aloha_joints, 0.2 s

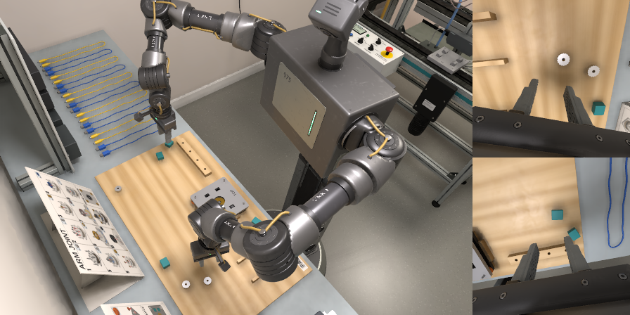R joints 96 51 -123 119 -63 -10 -34, 420 -352 157, 1 0 -100, 14 -99 0, 42. L joints 87 16 -121 97 -58 -6 -111, 483 145 93, 0 0 -100, 98 -19 0, 43. Torso joints 905. Base. Camera 715 572 1250, -35 -51 -79, -87 49 7
[1.516, 0.276, -2.120, 1.686, -1.015, -0.113, -1.937, 0.39, 1.675, 0.891, -2.144, 2.070, -1.103, -0.175, -0.591, 0.38, 0.905, 0.000, 0.000, 0.000]

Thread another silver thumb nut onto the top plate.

[1.495, 0.330, -2.118, 1.619, -1.004, -0.095, -1.901, 0.39, 1.675, 0.890, -2.144, 2.069, -1.103, -0.175, -0.591, 0.38, 0.905, 0.000, 0.000, 0.000]
